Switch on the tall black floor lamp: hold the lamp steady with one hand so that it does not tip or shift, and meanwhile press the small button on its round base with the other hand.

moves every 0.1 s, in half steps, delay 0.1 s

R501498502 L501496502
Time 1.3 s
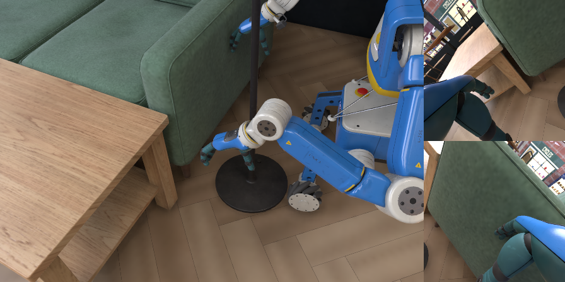C548 R519681514500600500404500527096t515488623i521606624m504606625e580633584 L498690400500600500596500473096t515512623i521394624m504394625e590673359

Rt507504501i500503499m500501500
Rt537526501i501509496m500509499
Rt557557487i503525486m500522495
Rt549581466i505530479m500538483
Rt509586453i504527478m500538479
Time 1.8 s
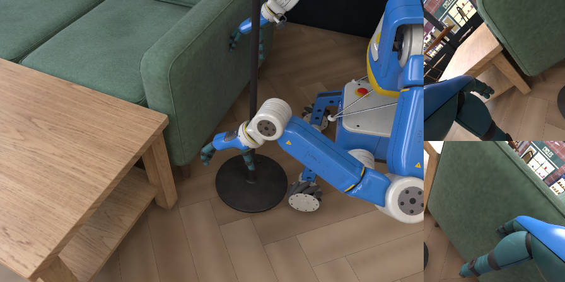C548 R520681514500600500404500527086t554513623i522616620m504613625e580633584 L498690401500600500596500473096t515512623i521394624m504394625e590673359

Rt485560465i503518484 L500498500
Rt480530482i502512489m501519488
Rt487510496i502509492m501515490
Rt494498505i502503498m501489502
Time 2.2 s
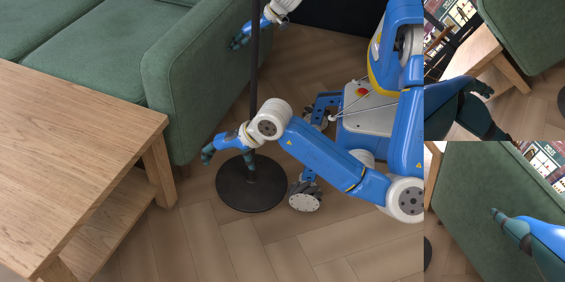C548 R522682513502600500404502527014t563599577i525630611m503627623e580634584 L499690400500600500596500473096t515512623i521394624m504394625e590673359

Rt491490513i502496503m502437494
Rt485483516i503490506m501416457
Rt478482512i503491504m501438440
Rt482488505i502492503m500479454
